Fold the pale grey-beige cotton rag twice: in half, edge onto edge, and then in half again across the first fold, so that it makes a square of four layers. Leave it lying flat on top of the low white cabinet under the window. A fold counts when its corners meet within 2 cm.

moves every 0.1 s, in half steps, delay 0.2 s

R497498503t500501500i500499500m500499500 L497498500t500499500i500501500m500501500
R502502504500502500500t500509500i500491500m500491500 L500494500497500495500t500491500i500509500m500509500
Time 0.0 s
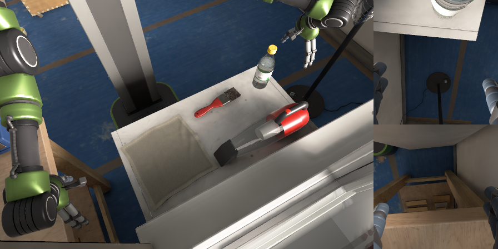C563 R409676279500600500546500411126t500425646i512574647m488574647e396591343 L601676421500600500454500589126t500575645i512426647m488426647e532599437

R508506507501506498500t500512500i500488500m500488500 L501488498492500488500t500488500i500512500m500512500
R515512510501510498500t500511500i500489500m500489500 L504478498486500480500t500489500i500511500m500511500
R518516513500514497500t500510499i500490499m500490499 L505468497481500473500t500489500i500511500m500511500
R523520517500516497500t500511500i500489500m500489500 L503452497478500468500t500489500i500511500m500511500
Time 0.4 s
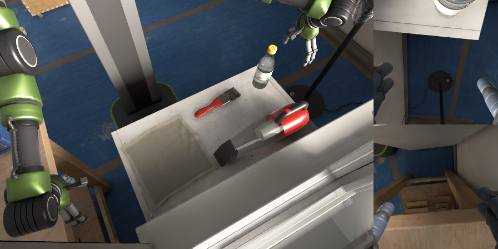C563 R410677280500600501544500410109t500436646i512562647m488562647e397590342 L602675420505600496454506589109t500564646i512437647m488437647e528602439

R523522520501520496500t500511500i500489500m500489500 L498438496476498464500t500489500i500511500m500511500
R526522522501522496500t500512500i500488500m500488500 L491426495474496462500t500489500i500511500m500511500
R523522525501524496500t500511500i500489500m500489500 L484418494473492461500t500489500i500511500m500511500
R523524528501526496500t500511500i500489500m500489500 L475410492472490462500t500489500i500511500m500511500
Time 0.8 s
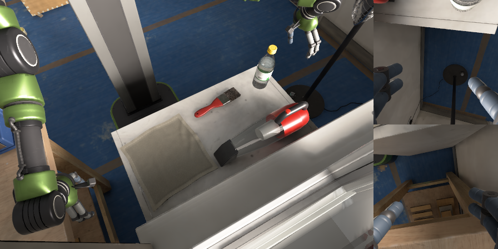C563 R415681282502600501534500406084t500449646i512550647m488550647e398589341 L603666419525595484457526586084t500551646i512450647m488450647e516610444

R522524530500528494500t500511500i500488500m500488500 L465406488472486462500t500489500i500511500m500511500
R522522532500530494500t500512500i500488500m500488500 L453408484471482467500t500489500i500512500m500512500
R522520532498532496500t500501500i500499500m500499500 L443414477469480471500t500499500i500501500m500501500
R521520537498532496500t500511498i500492499m500492499 L433426471468476475500t500490498i500508499m500508499
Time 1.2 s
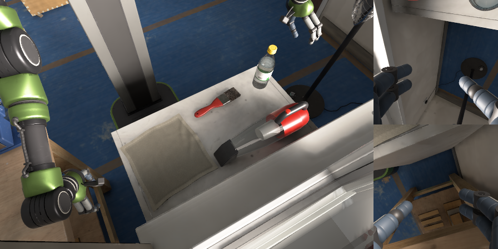C563 R419685287504600500518500402057t500462646i512536647m488536647e397592345 L599651417546584472459549577058t500538646i512463647m488463647e502616449

R521518540498534493500t500505500i500496500m500496500 L425440464466472481500t500495500i500504500m500504500
R519516543498534493500t500511498i500491499m500491499 L416458459467468490500t500490498i500508499m500508499
R517514544498534493500t500521494i500482496m500482496 L409476456466466497500t500480494i500517496m500517496
R516510546498534493500t500498500i500500501m500500501 L404496452469466505500t500494499i500505499m500505499
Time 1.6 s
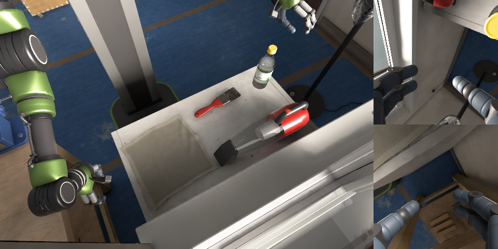C563 R423689293507600498499498400043t500470645i512530647m488530647e395600353 L587640411561572466455567559045t500531645i512469647m488469647e488619454

R516508548498534493500t500493502i500504501m500504501 L400514451471464512500t500505502i500497501m500497501
R515506550498532493500 L398530449474464518500
R515504550500532494500 L394542451476464522500t500508502
R514502549500532494500i500502500m500502500 L393552453479466524500
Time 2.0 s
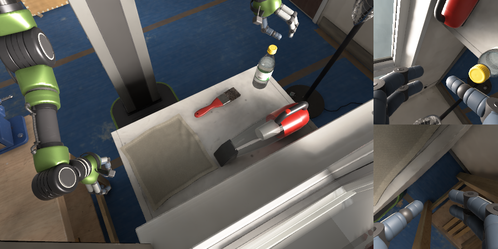C563 R426691300510599496479498402041t500471645i512528647m488528647e392608364 L571640402565569467442573536038t500528645i512472646m488472646e477619459

R514502549500532494500 L392560454479466527500
R514502549497530495500 L392566457482466530500
R515502547497528495500 L392570460485466529500
R513502546497528495500 L391572461488468532500
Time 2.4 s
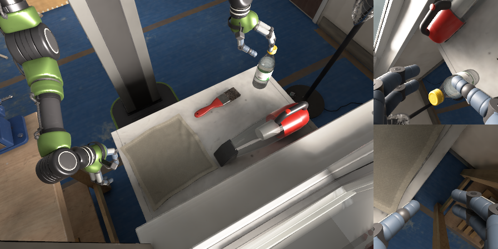C563 R428691308512599493461498408044t500469646i512530647m488530647e389613375 L553650394561574472426566514043t500531646i512470647m488470647e471619464

R512502544500528494500 L391574461488468532500
R512502544500528494500 L391574461490468533500
R513502543497528495500 L392572460490470533500
R513502543497528495500 L392572460490470533500
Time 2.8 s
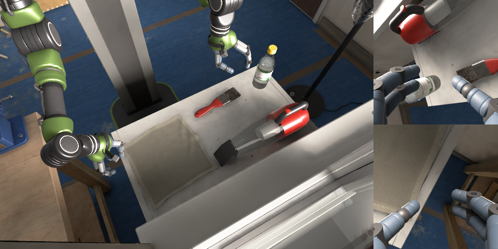C563 R431692315513599490447498415044t500469646i512530647m488530647e387616386 L534663388552583478415552495043t500531646i512470647m488470647e469618469

R513502543497528495500 L392570457488470535500
R513502543497528495500 L393568456488468535500
R513504543497528495500 L393566453488468535500
R512504542497528495500 L394564451488468535500
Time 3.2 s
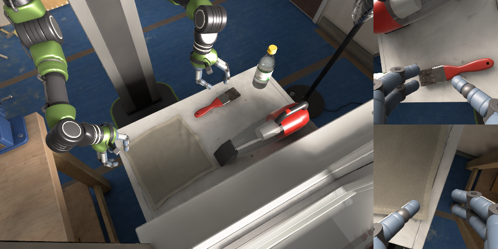C563 R433692322514598486434499425044t500469646i512530647m488530647e384618396 L516675380539590481409534476043t500531646i512470647m488470647e470618471

R513502540497526495500 L396562450488468535500
R510502538498524496500 L403558453488470532500
R510502535497522497500 L413552457488472529500
R508502531497520497500 L426544463489476525500
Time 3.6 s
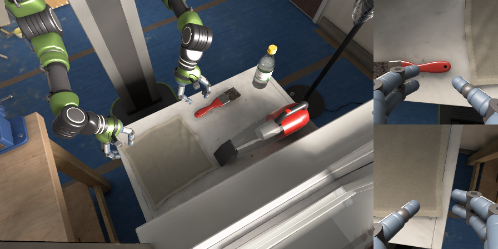C563 R435693329514597482423499437044t500469646i512530647m488530647e380619405 L498686372524595482410515458043t500531646i512470647m488470647e473618471

R508500525497516497500 L441536470493480520500
R503500518500512497500 L460524482495486515500
L479512490
L493504496
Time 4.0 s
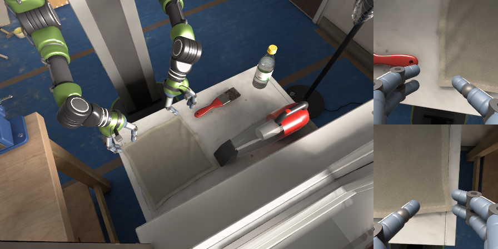C563 R436693333513597480417500445044t500469646i512530647m488530647e378619410 L487693367514597480416502446043t500531646i512470647m488470647e475619469

R500500503
hold
hold
hold
hold
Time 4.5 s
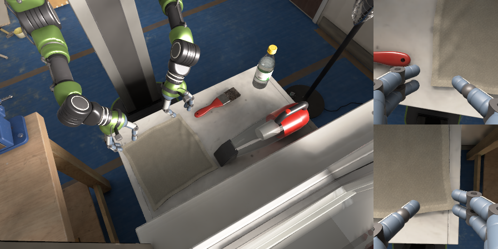C563 R436693334513597480416500446044t500469646i512530647m488530647e378619411 L486693366513597480416500445043t500531646i512470647m488470647e475619469

R499498502
L499498504
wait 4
R500504503 L499504502
R500516503e499516502 L499516502e500516500
R500526503e499530502 L500528500e500530500
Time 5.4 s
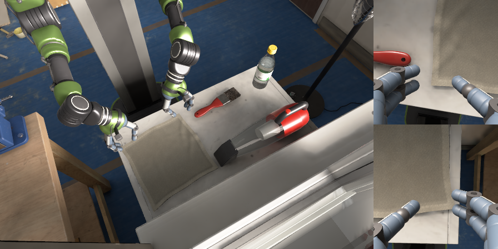C563 R436693334513597480416500446044t500469646i512530647m488530647e378619411 L486693366513597480416500446043t500531646i512470647m488470647e475619469

R499530502e499536502 L500530500e500536500
R499520502 L500520500
hold
hold
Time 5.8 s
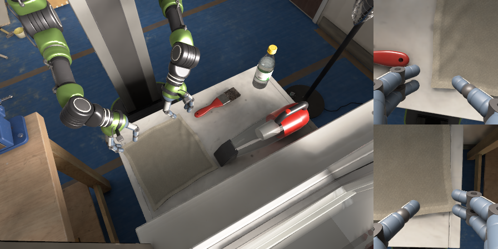C563 R436697334513597480416500446044t500469646i512530647m488530647e377624411 L486697366513597480416500446043t500531646i512470647m488470647e475623469

hold
hold
R495508503503500503500t500505500i500495500m500495500 L490508502505500504500t500495500i500505500m500505500
R492516503508500507500 L480520501510500506500
R488528508513500509500t500505500i500495500m500495500 L472530499513500509500t500495500i500505500m500505500
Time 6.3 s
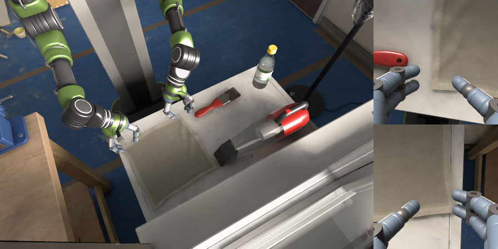C563 R436698334513597480416500446044t500469646i512530647m488530647e378624411 L486698366513597480416500446043t500531646i512470647m488470647e475624469

R488536508515500510500t500501500i500499500m500499500 L470536498515500510500t500499500i500501500m500501500
R488540508513500509500t500508498i500494499m500494499 L472538499513502509500t500492498i500506499m500506499
R489538506510500506500t500502500i500497500m500497500 L479538500510502506500t500498500i500502500m500502500
R492532506507500504500t500507498i500495499m500495499 L487532502t500493498i500506499m500506499
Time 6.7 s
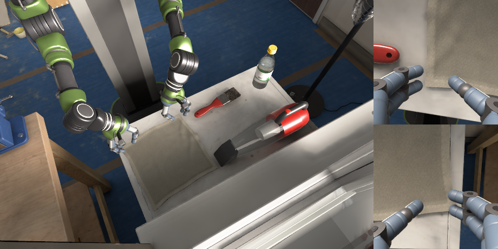C563 R434703335508599487416500446034t500474646i512525647m488525647e379624407 L481703366508599487416500446034t500526646i512475647m488475647e476624463

R496524505t500498501i500500501m500500501 L493524502503500503500t500502501i500500501m500500501
R497514503i500501500m500501500
R500508503 L499506502t500503501
Ri500501500 Li500499500
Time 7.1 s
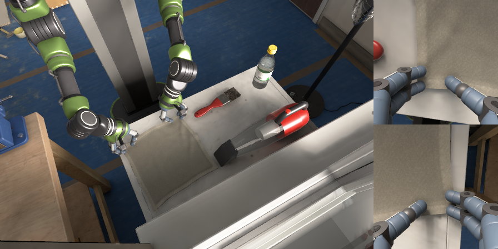C563 R433708335506599491416500446026t500479645i512521646m488521646e381624405 L479709366506599491416500446025t500521645i512479646m488479646e477624460

Rm500502501 Lm500498501
Lt500502501
Rm500502502
Rt500504500i500496500m500498501 Lt500496500i500505500m500504500
Rm500497501
Rt500505500i500496500 Lt500495500i500505500
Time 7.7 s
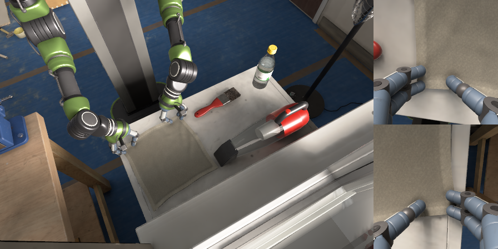C563 R433709335506599491416500446027t500477645i512522646m488521646e381624404 L479709366506599491416500446027t500523645i512478647m488479646e477624460

Rt500505500i500496500m500496501 L500506503t500495500i500505500m500504500
Rt500505500i500496500m500501500 Li500505500m500504501
R500508503t500505500i500496500 L500506503t500495500i500505500
Rt500506500i500495500m500501500 Lt500495500i500505500m500503501
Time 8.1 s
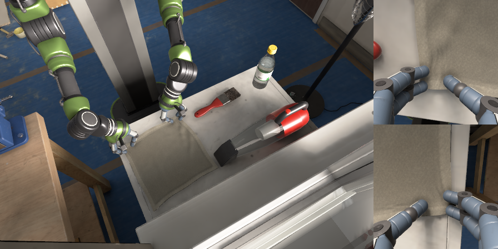C563 R433708335506599491416500446021t500482646i512517646m488520646e381624404 L479709366506599491416500446017t500518646i512484647m488483646e477624460

R497506503t500501499i500495500 Lt500494500i500505500m500504501
Ri500495500m500501501 Lt500499500i500506500m500504501
Ri500495500 Li500506499m500504500
Rt500501500i500495500m500502501 Lt500500499i500506500m500505500
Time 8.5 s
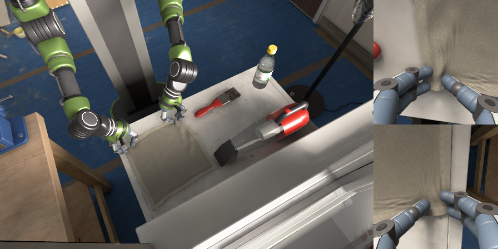C563 R434708335506599491416500446017t500483646i512513647m488522646e381624404 L479708366506599491416500446010t500516646i512489647m488488646e477624460

R499508502t500501500i500495500 Li500506499m500504500
Rt500501500i500494500 Li500505500m500504501
Ri500494500 Li500506500m500504501
R497506503i500494500 Lm500503501
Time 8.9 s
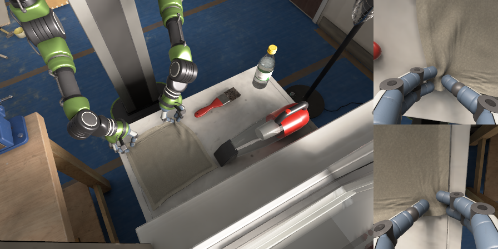C563 R433709335506599491416500446015t500483646i512508647m488521646e381624404 L479709366506599491416500446006t500517646i512494647m488493646e477624460

Ri500498499m500501501 L500508503m500504501
Rt500513495i500491495m500492498 Li500502499m500502501
R499508502t500524489i500483490m500483495 L500506503t500487495i500511495m500507497
Rt500530483i500478487m500477492 Lt500476488i500519489m500514491
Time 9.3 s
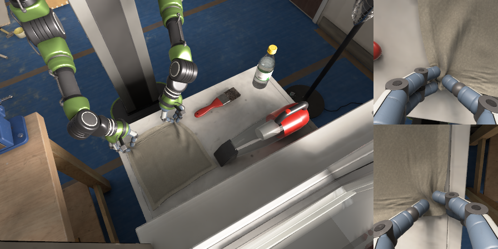C563 R433709335506599491416500446013t500483646i512504647m488521646e381624404 L479709366506599491416500446002t500517646i512498648m488498646e477624460

Rt500522487m500482493 Lt500469482i500525484m500520487
R500502503t500517490i500481489m500489496 Li500524485
R500502503i500482490 L499506504t500472484
R500504503 Li500523486
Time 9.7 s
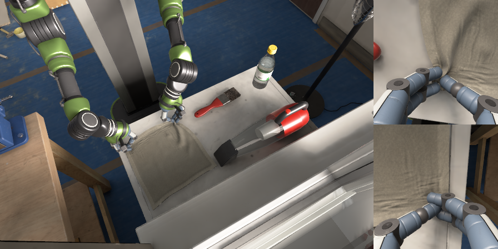C563 R433710335506599491416500446000t500499639i512497643m488506641e381624404 L479709366506599491416500446000t500513644i512500646m488500645e477624460

R500506503i500482490m500490496
hold
Rt500517490i500481489
R499506502 L500508503500500500500
Rm500490496
Lm500519489
R500506503m500490496
hold
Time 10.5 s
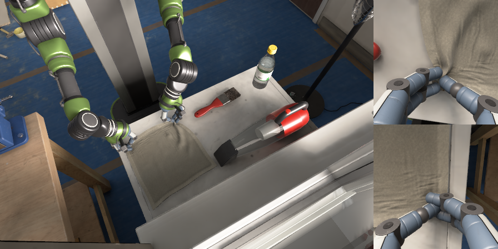C563 R433710335506599491416500446000t500499640i512495644m488506641e381624404 L479709366506599491416500446000t500513644i512500646m488500645e477624460

hold
R500494500t500514492i500486492m500493497
R500488500t500497500i500505499m500505502
R500480500498500499500t500478505i500523502m500519504
R500472497496500499500t500471506i500527503m500524505
R500466497493500496500i500524503 L499506504
R500464494491500495500i500519501
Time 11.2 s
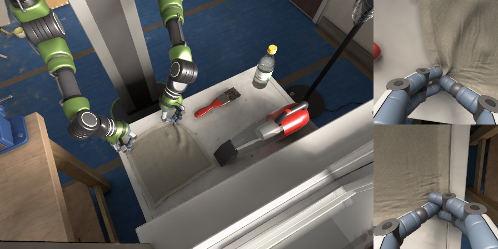C563 R433708335506599491416500446004t500489642i512506644m488515644e380624405 L479709366505599491416500446000t500513644i512500646m488500645e477624460

R499464492490500494500t500495500i500511500m500504500
R501466490490500494500
R499470492491500495500
R499474492492500493500
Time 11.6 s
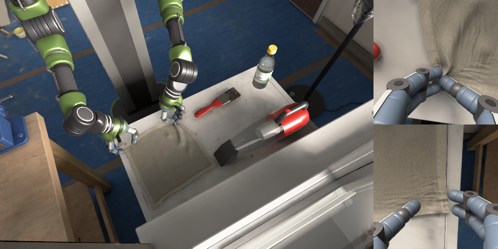C563 R433702334509599486416500446043t500470646i512528646m488529647e379624408 L479709366505599491416500446000t500513644i512500646m488500645e477624460

R499478492494500495500
R500482494494500495500
hold
hold
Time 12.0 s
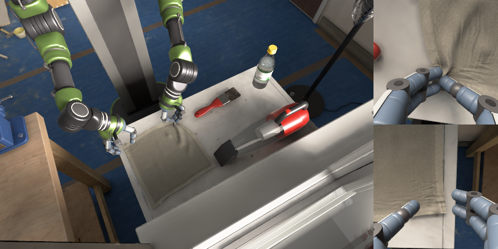C563 R434697332512597481416500446044t500469645i512530647m488530647e378624410 L479709366506599491416500446000t500513644i512500646m488500645e477624460

hold
hold
R502512510505500504500t500501500i500499500m500499500
R504526520509502508500t500509498i500493499m500493499
R506542526513502509500t500503500i500497500m500497500
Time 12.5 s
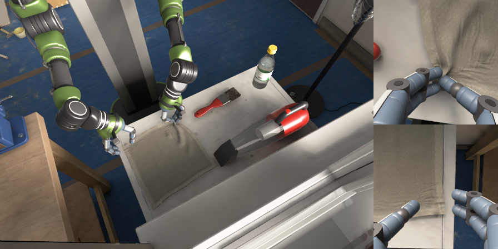C563 R434697332513597480416500446044t500469645i512530647m488530647e378624410 L479709366506599491416500446000t500513644i512500646m488500645e477624460

R506548529515502510500t500508498i500494499m500494499
R506546526513502509500t500517495i500487497m500487497
R504542520510500506500t500504500i500497500m500497500
R502534513t500494502i500503501m500503501
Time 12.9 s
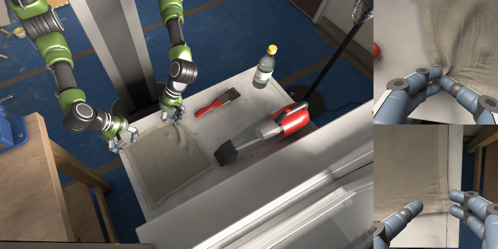C563 R434703336508599487416500447032t500476644i512525646m488525646e379624408 L479709366506599491416500446000t500513644i512500646m488500645e477624460

R500526506
R500514503
Rm500504501
Rt500497501
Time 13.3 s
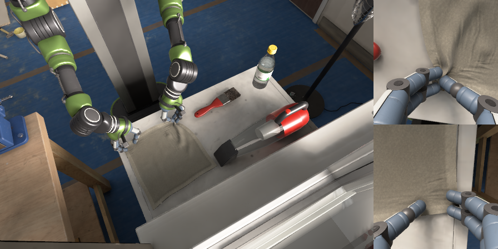C563 R435709338506599491415500447030t500476645i512524646m488522645e380624406 L479709366506599491416500446000t500513644i512500646m488500645e477624460

Rt500496501i500503501m500505502
hold
Rt500495501m500506502
Rt500503501i500496501m500499502
Ri500496500m500498501
Rt500504500i500495500
Rt500505500i500494500m500497501
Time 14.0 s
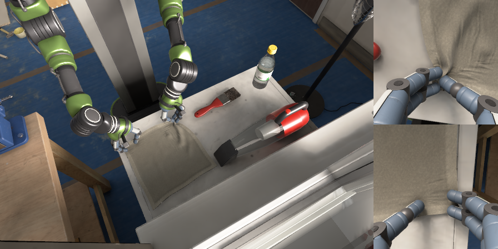C563 R435709338505599490415499447028t500477646i512522647m488522646e380624406 L479709366506599491416500446000t500513644i512500646m488500645e477624460

Rt500505500m500497501
Rt500505500i500495500m500497501
Rt500505500i500495500m500497501
Rt500505500i500495500m500496501
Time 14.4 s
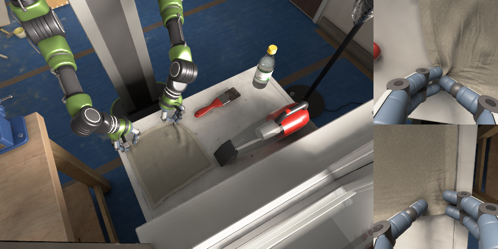C563 R435709338505599490416499447020t500481646i512517647m488519646e380624406 L479709366506599491416500446000t500513644i512500646m488500645e477624460

Rt500505500i500495500
R497506503t500506500i500494500m500496501
Rt500506500i500494500m500496501
Rt500501500i500494500m500496501
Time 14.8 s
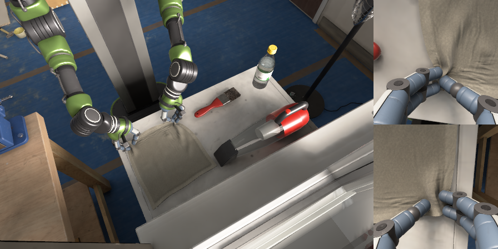C563 R435708338506599490416500446011t500485646i512511647m488515646e380624406 L479709366506599491416500446000t500513644i512500646m488500645e477624460

Rt500500499i500494499m500496500
Ri500494499m500495500
Ri500494499
Ri500494500m500496501
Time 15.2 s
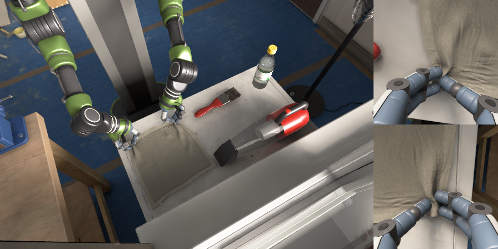C563 R435708338506599490416500446006t500485646i512506647m488510646e380624406 L479709366506599491416500446000t500513644i512500646m488500645e477624460

Rm500496501
Rt500507498i500496498m500497499
Rt500519492i500487493m500488495
Rt500530484i500480487m500480489
